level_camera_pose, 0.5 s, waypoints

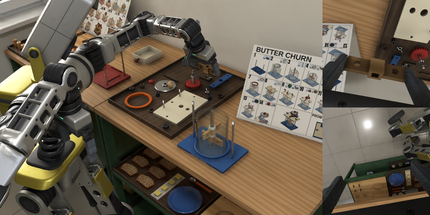R -260 638 747, 0 100 0, -71 0 70, 110. L 119 735 1273, 30 91 29, -70 0 72, 93. Base. Camera 970, -4 58 81, 100 7 0
R435660437500600500429500570110 L530684568530591529430500572093 B500500500

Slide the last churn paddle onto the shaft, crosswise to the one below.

L528685520530591529431500572083
